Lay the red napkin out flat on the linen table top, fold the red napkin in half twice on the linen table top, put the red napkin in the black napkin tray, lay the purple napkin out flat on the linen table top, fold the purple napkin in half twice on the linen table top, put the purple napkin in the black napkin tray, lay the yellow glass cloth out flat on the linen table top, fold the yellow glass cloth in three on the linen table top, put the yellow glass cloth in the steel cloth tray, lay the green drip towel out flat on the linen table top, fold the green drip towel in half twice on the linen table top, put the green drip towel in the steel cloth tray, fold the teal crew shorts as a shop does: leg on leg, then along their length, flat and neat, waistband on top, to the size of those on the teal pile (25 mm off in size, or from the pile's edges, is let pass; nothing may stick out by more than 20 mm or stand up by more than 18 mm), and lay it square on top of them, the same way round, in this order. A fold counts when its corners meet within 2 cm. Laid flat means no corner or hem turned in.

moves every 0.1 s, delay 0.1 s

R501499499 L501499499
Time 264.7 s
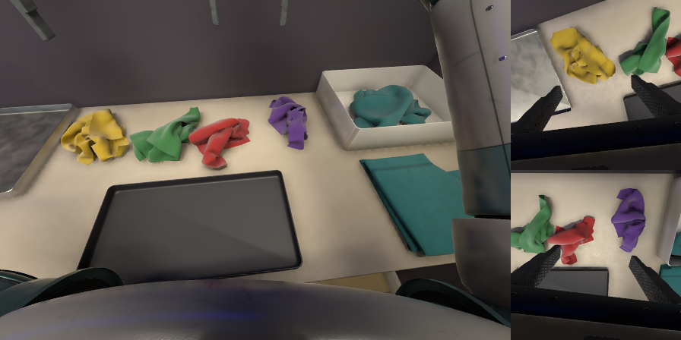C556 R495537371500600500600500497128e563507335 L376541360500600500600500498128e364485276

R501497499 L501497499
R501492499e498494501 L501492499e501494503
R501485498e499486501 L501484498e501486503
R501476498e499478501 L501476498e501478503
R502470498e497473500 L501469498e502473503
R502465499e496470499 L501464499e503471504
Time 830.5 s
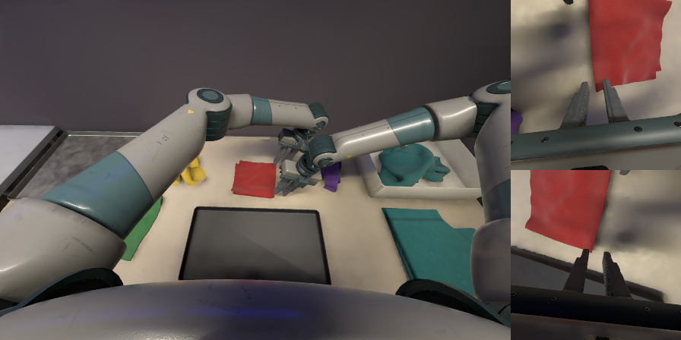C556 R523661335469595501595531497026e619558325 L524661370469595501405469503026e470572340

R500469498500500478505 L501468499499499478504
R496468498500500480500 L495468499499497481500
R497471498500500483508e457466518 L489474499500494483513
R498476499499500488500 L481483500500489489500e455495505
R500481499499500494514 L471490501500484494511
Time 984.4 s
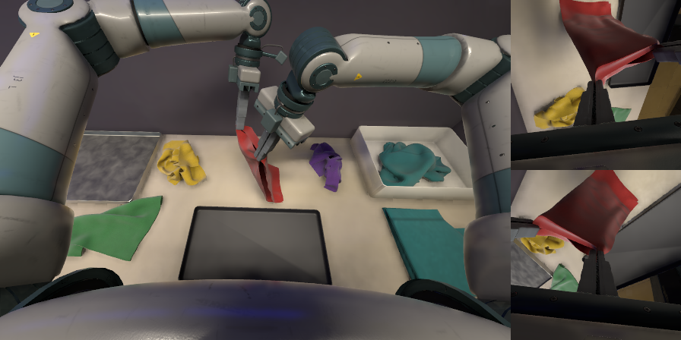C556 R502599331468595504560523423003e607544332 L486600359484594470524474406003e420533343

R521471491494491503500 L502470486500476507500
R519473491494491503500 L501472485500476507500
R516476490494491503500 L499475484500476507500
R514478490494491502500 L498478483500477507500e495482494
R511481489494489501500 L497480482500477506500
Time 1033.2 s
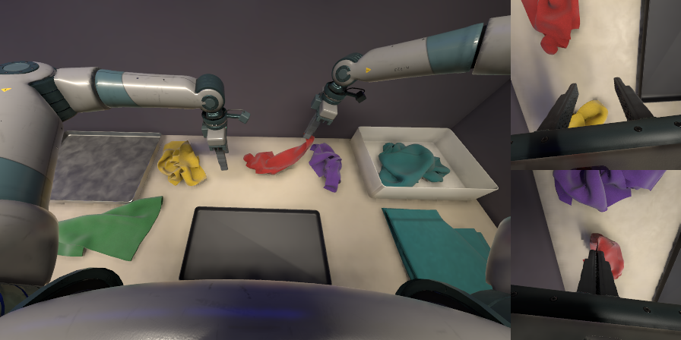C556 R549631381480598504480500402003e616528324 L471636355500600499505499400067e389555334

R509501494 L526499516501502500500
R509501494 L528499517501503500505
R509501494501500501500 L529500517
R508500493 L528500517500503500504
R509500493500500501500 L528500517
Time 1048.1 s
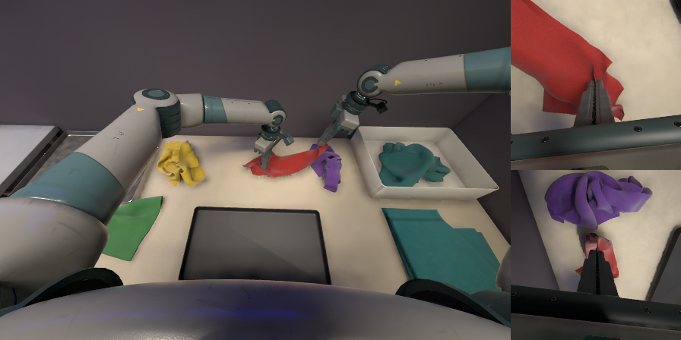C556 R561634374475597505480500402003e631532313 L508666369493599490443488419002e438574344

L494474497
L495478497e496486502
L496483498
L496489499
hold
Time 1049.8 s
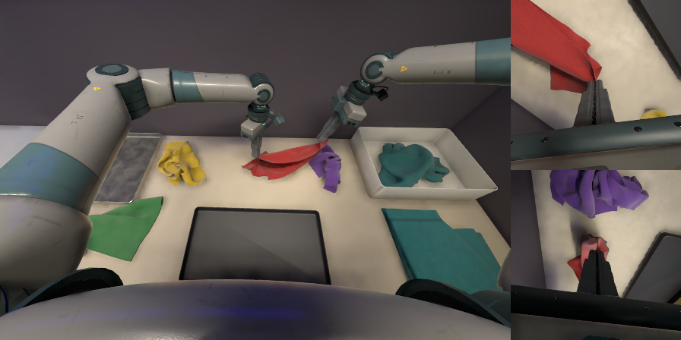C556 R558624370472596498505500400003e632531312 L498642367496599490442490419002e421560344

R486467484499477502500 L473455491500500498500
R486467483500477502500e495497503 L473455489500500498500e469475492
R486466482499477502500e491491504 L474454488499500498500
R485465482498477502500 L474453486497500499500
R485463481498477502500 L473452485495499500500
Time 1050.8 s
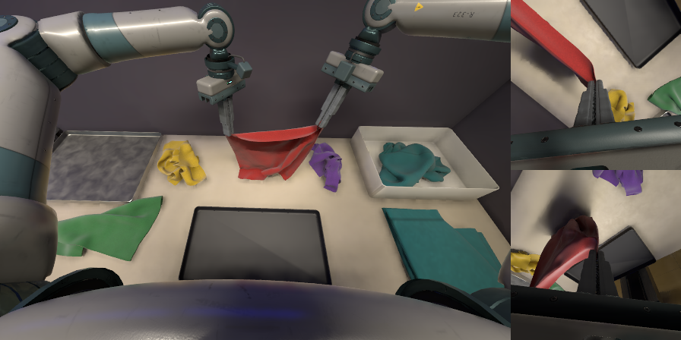C556 R546594357474594476565499424003e626521314 L476603357500599484443487419002e397538337

R484469471498477502500 L477459474493499501500
R485472468497477502500 L479463471494499501500e483483488
R486477463497478502500 L480468466494499501500
R488481459497479502500 L482472461494499501500
R489484452498482501500e496492499 L484477455494498501500
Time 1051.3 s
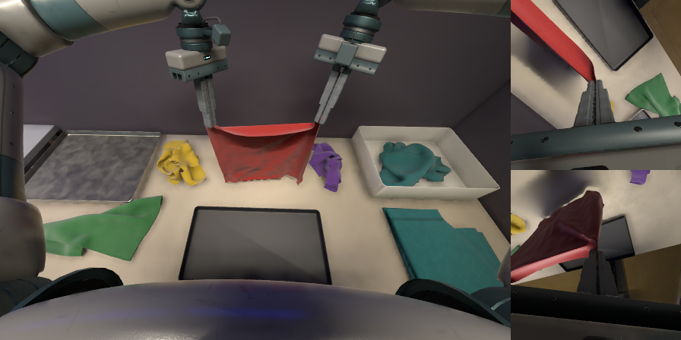C556 R540582345480592466586499449003e622516316 L468586346499597476444480420002e389530332

R490487448499484501500 L486480449495498501500
R490489444499486500500e499489496 L487484445495498501500e481490485
R491491442499487500500 L489486442495499501500
R493493441498488500500 L490489441
R494496443498489500500e500492497 L492492443496499500500
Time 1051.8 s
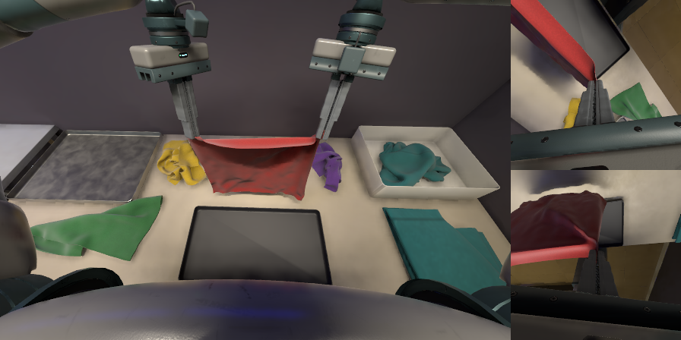C556 R536576324488591461596500471003e621512315 L462578326499595470446474420002e381525326

R496497451498491500500 L494495451496499500500
R497498461499493500500 L496497461
R498499476 L498499475
R499500488
R500500495
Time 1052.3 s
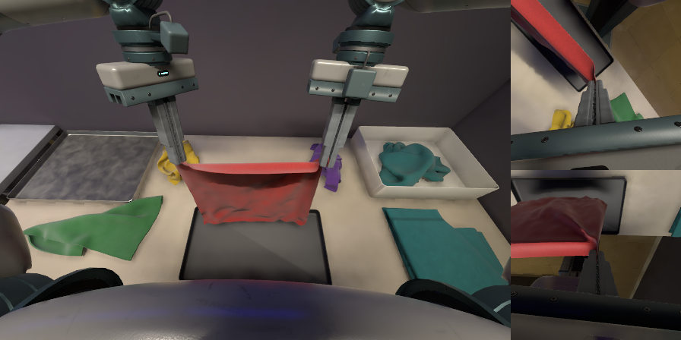C556 R534576306493591459599500483003e621509314 L459576308499594466447471420002e377524322

L501499498
hold
L500499498
hold
hold
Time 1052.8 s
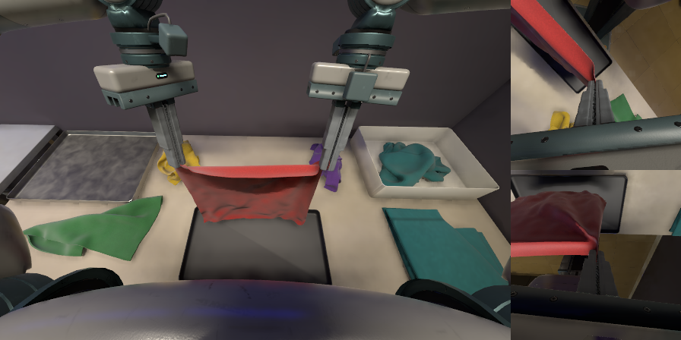C556 R534576305493591458599500483003e621509314 L459576306499594466447470420002e376524322

L501500499
R501499499
hold
hold
L500499498
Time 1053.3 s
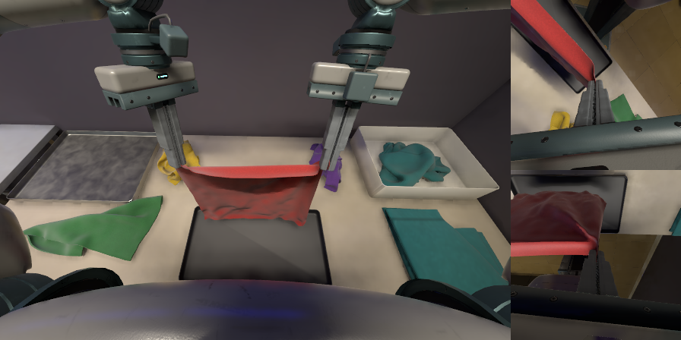C556 R534576305493591458599500483003e621509313 L460576307499594466447471420002e377524322

L500499498
hold
hold
hold
hold
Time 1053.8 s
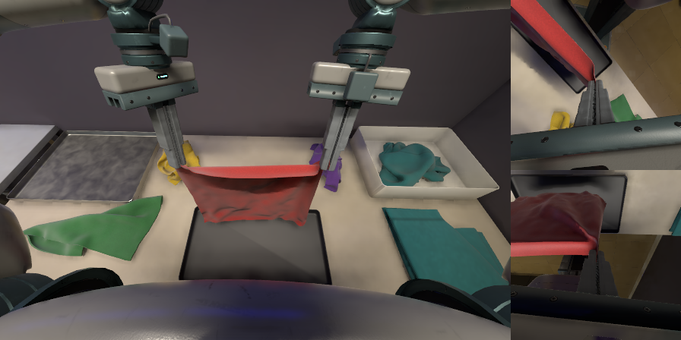C556 R534576305493591458599500483003e621509313 L460576306499594466447471420002e377524322

hold
hold
hold
hold
hold
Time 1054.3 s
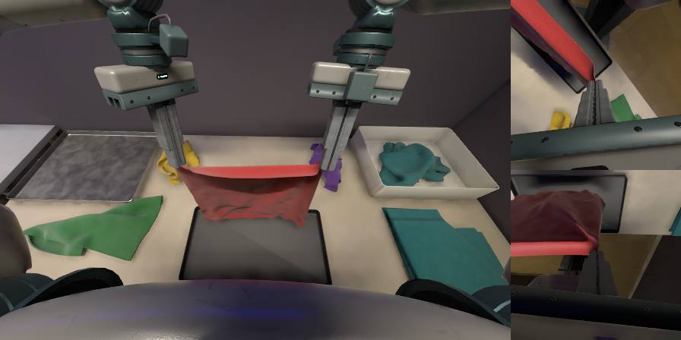C556 R534576305493591458599500483003e621509313 L460576306499594466447471420002e377524322

hold
hold
hold
hold
hold
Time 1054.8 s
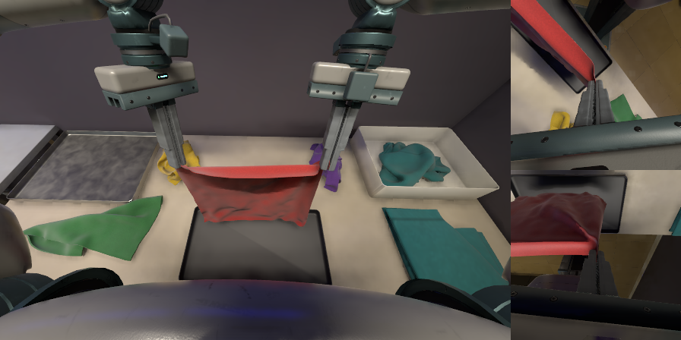C556 R534576305493591458599500483003e621509313 L460576306499594466447471420002e377524322

hold
hold
hold
hold
hold
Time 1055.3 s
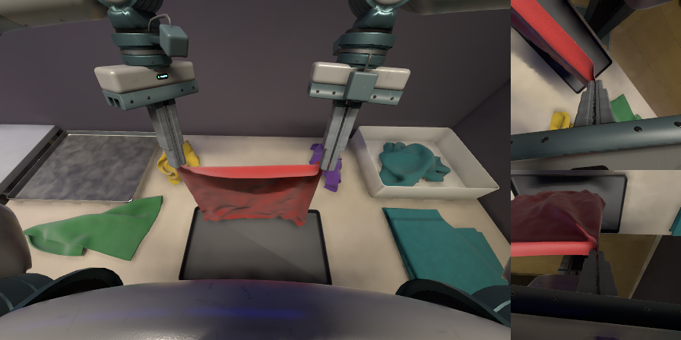C556 R534576305493591458599500483003e621509313 L460576306499594466447471420002e377524322

hold
hold
hold
R499506501 L498506502
R497514505 L497514505
R495524512e493513512 L495524512e496516501
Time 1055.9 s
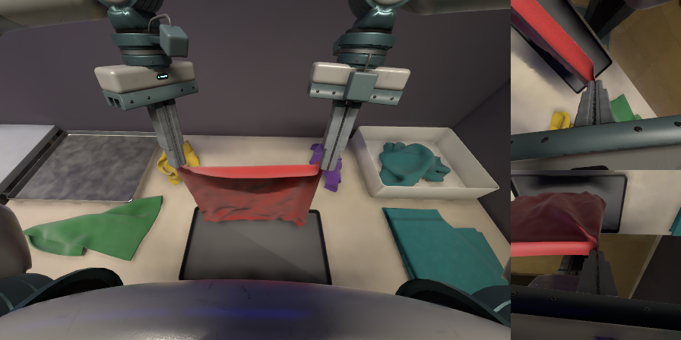C556 R534576305493591458599500483003e621509314 L460577307499594466447471420002e376524322

R494530519 L494530518
R496531526 L495532525
R499530530 L497530530
R501527534e493519513 L500527534
R502524536 L502524536
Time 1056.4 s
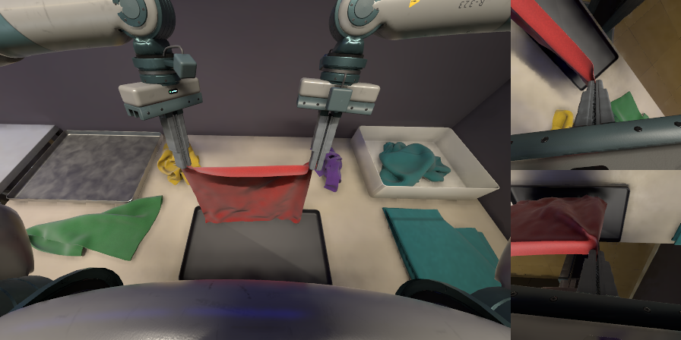C556 R532587313493590458599499483003e618516319 L458588315499594465447470421002e375532323

R502522538 L502522538
R501521540502500500500e489514512 L501521539502500501500e510512509
R501521540504500500500 L501521539
R502520540504500499500 L501520540503500500500
R502520539505500499500 L501520539504500500500
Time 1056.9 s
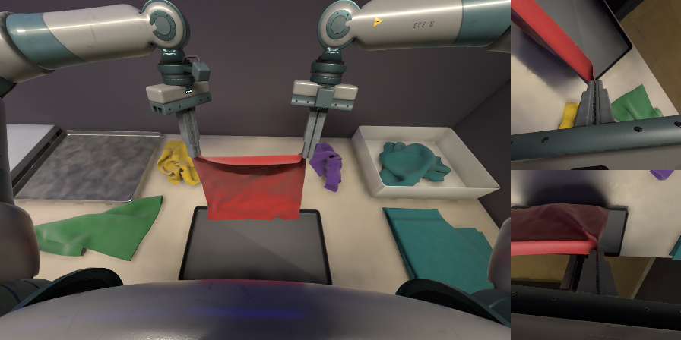C556 R533597329493591459599500483003e615522324 L458597331499594465447470420002e379538327

R502520539505500499500 L501520539504500500500
R502521536505499499500e487511511 L501522539504501500500
R502522533505497499500 L501522540505501500500
R502524530505497499500 L502524540505502499500
R501524529505497499500 L502524539506502499500e514510509
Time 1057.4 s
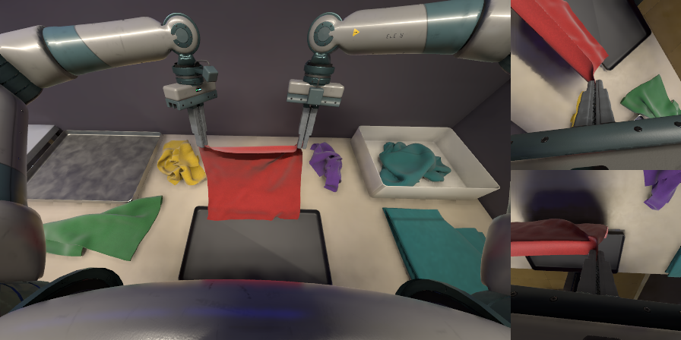C556 R533606345494593464599500484003e610527328 L459606347499595469447473420002e383543330

R501524530506497499500 L502525539506502499500
R501525532506496499500 L502525538506502500500
R501526534507495500500 L502526538507502499500
R501527536507494500500 L502526538508502499500
R502526538508494499500e483514510 L502526538508502499500
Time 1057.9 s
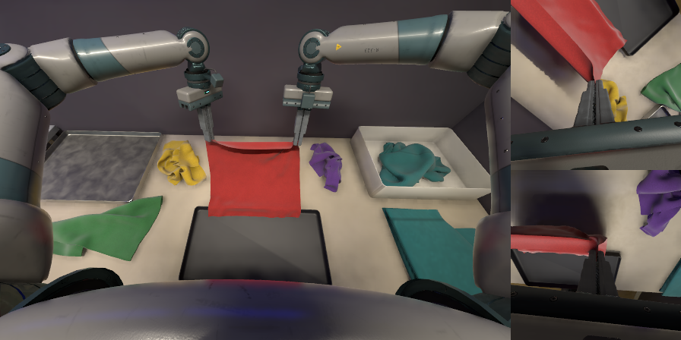C556 R533617358497595470599500490003e605534332 L459617364499597476444480420002e388548333

R502526538508494499500 L502525538508502499500
R502525539509494499500 L501525538508502500500
R502525539509494500500 L502525538509502500500
R502524540510494500500 L502524539509502500500e516510507
R502523540510494500500e484515507 L502523538509502500500
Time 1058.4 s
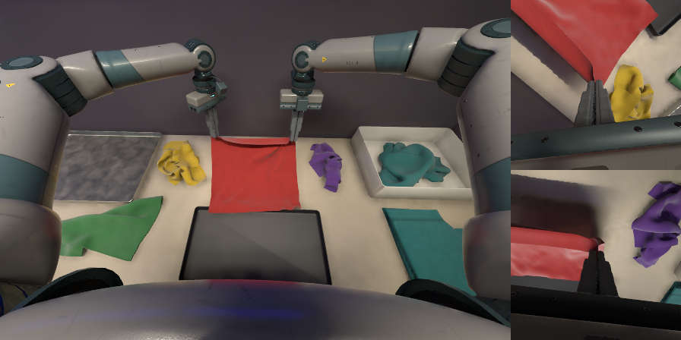C556 R534628374500598480600500498003e598540335 L460629380500599486442488420002e394554336

R502519534509495500500 L501518534508501500500
R501513527507496500500 L501513527
R501508515 L500508516504500499500
hold
R500500501501499500500
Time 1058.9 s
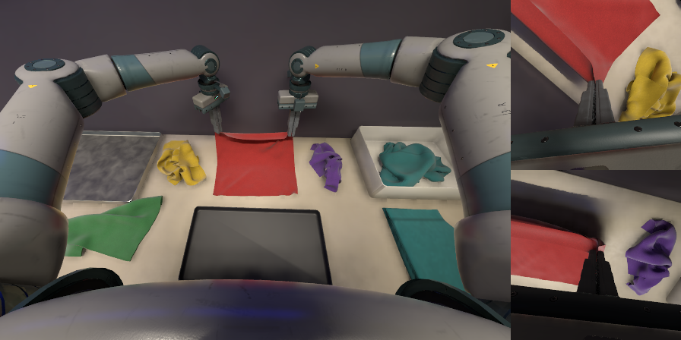C556 R534635388501600490600500505003e594544337 L460636393500600495440496420002e399556338

L500499499501500500500
hold
R500499499501500500500 L501499499
hold
hold
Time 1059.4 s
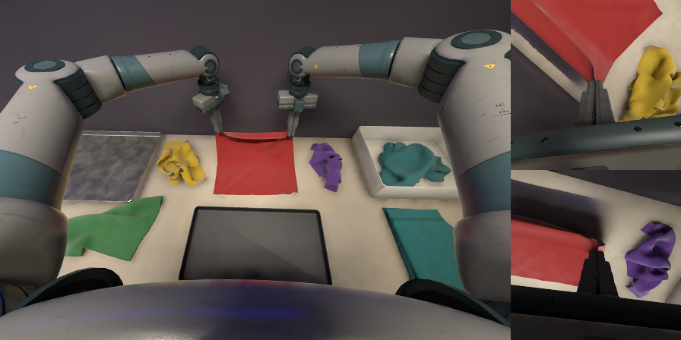C556 R534635388501600491600500506003e593544337 L460636394500600496440497420002e399556338

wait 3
L500498499
hold
hold
R501506500500498500500 L500506496
R501513501501496501500 L500513492501501500500
R501521501503492501500 L500521483501502500500
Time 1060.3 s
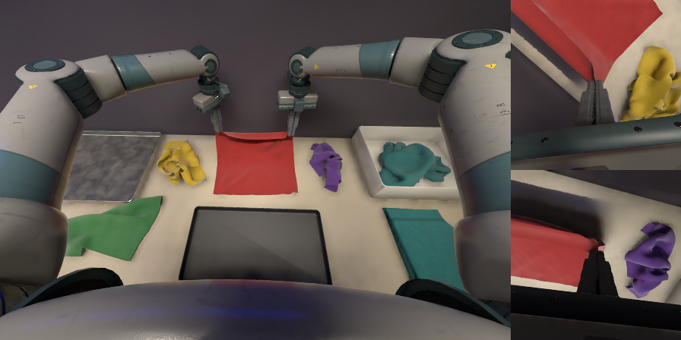C556 R534636389501600492600500506003e594544337 L460636394500600496440497420002e399556338

R501522498504489501500 L500523475502502500500
R502517485505486501500 L500518467502503500500
R502509471505484501500 L500510461502503499500
R502503460505483501500e524492490 L500504458501503499500
R502501455505483500500 L500502456501503500500
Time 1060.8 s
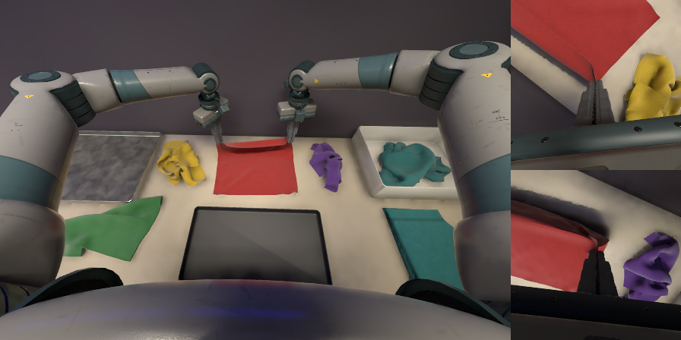C556 R535644385500600497598500522003e597548336 L460644384500600499438499422002e393560335

R502505454504482500500 L501505456501504500500
R502509455504482500500 L500509456502504500500
R502515456504482500500 L501514456502504500500
R502518457504482499500 L501516457503504500500e487508491
R502522458504483499500 L501520459503504500500
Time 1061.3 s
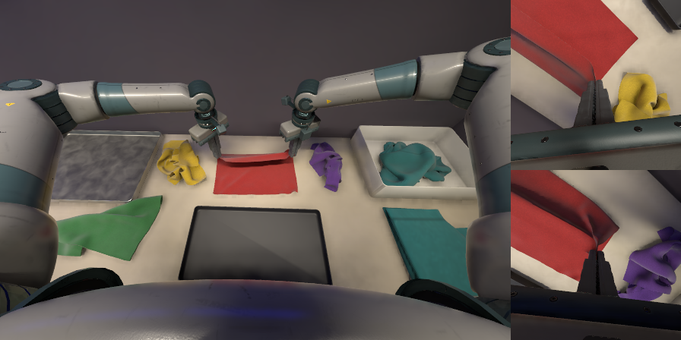C556 R536646368500600504589498546003e607545332 L460647367500600502434502425002e384562330

R503523461504485499500 L500522461503504500500
R502522467503488499500 L500522468502503500500
R502518475502491499500 L501518476502502500500
R501511484 L500512485
R501505492501497500500
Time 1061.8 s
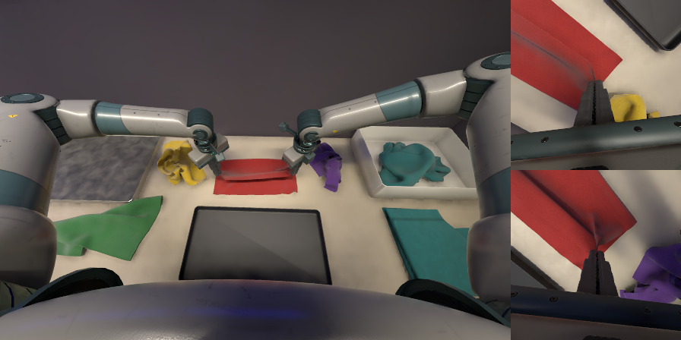C556 R537656353501600510578494563003e610550331 L461656352500600506430505429002e381568328

R500501497 L500501496500501500500
hold
hold
hold
R500501496 L500501496
R500504493500499500500 L500504492501500500500
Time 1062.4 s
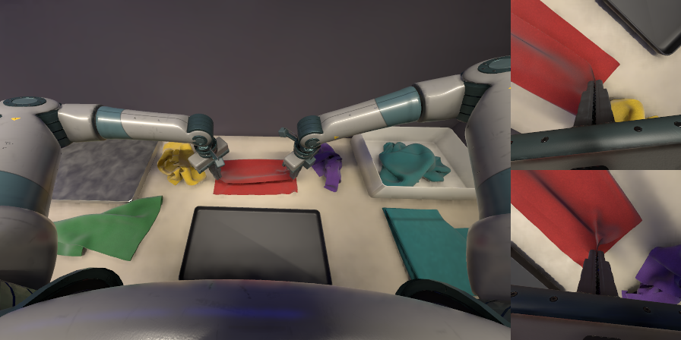C556 R537657352500599510576493565003e611551330 L461658350500600506429505429002e380569327

R501509490500497500500 L499509487
R502514488500495499500 L498514484502500500500
R502519487500494499500 L498519485
R502521488500495499500 L499521487
R502519491500496500500 L499520491
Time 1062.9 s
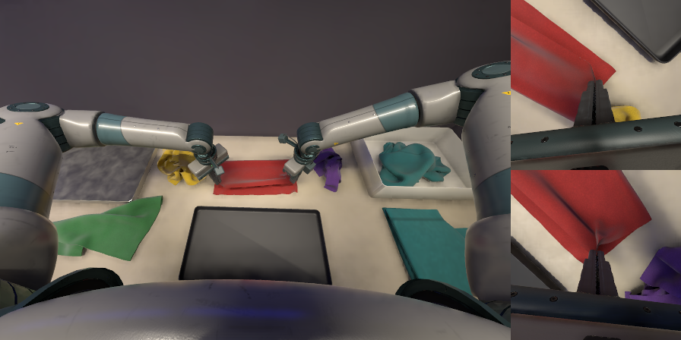C556 R537662348500599510573493568003e611554330 L460662346500600508429506429002e380572326

R502516494 L500516494
hold
R501504498 L500504498
hold
hold
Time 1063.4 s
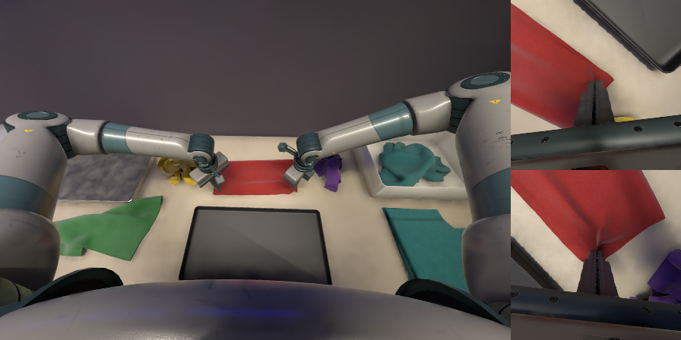C556 R538668346500599510570493571003e611558330 L460668344500600508429506429002e380576325

hold
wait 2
R500498499500500499528 L500498499500500500525
R500495499500500499540 L500495499500500500534
R500488500501500500528 L500487500
R500480500501500500506 L500479500500500500508
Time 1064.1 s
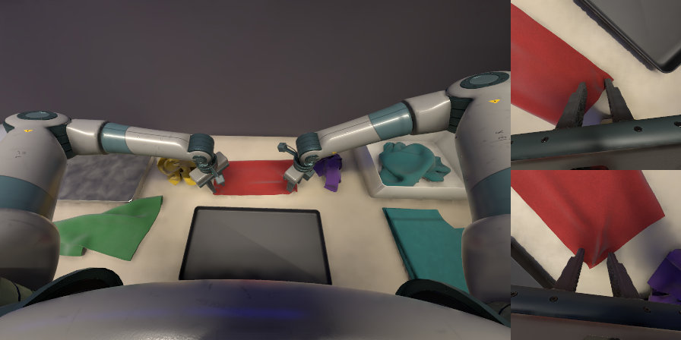C556 R538667346501599510570492571045e611558330 L460668344500600508429506429036e380576325

R500471502 L501470503
R500465504500500500500e502474499 L501465504500500500503e500488502
R500467505 L501468506e500479505
R500474506 L500474505
R500484504 L500484504
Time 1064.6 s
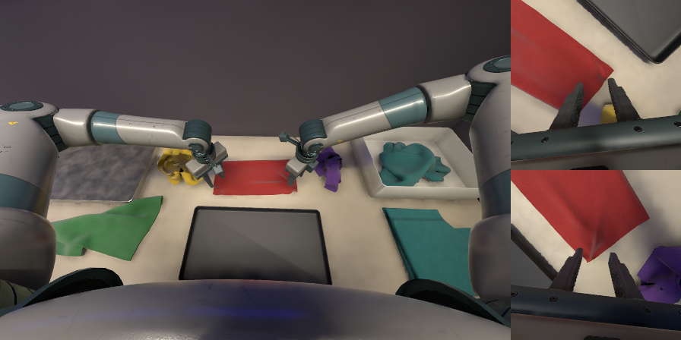C556 R538654348500599511570492571049e612548330 L460655346500600508429506429045e379568326

R501492502500500500505
hold
R500498499500500500497
hold
hold
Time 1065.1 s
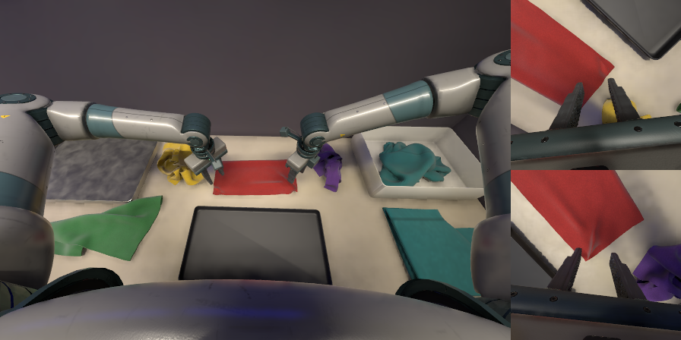C556 R538652348500599510571492570051e613547329 L460653346500600508429506429045e379567326

L500499499
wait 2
R501500497499503500500 L507497506500503500500
R501500495498507500500 L515496514499507500506
R501499493497513501500 L527495524498513501500
R501499491497517501500 L537494531497518501500
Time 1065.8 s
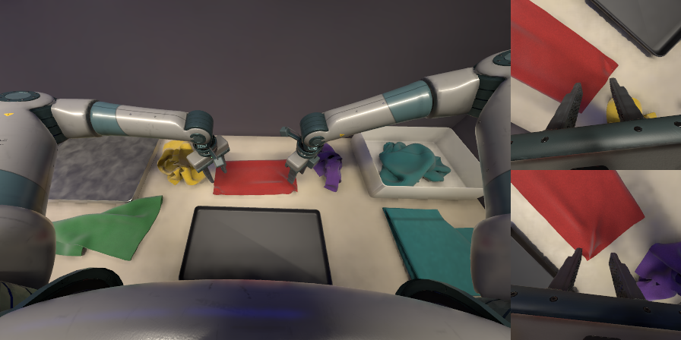C556 R538652348501600509574493567051e613547330 L463652349501600507426506433051e380566328

R501499490496520501500 L544494534497520501500
R501500489496521501504 L548494534497521501500
R500499490495522501500 L549495531497521501500
R500499492495522502500 L551496528497521501500
R500500495496520501497 L554498524498520500500e559500519
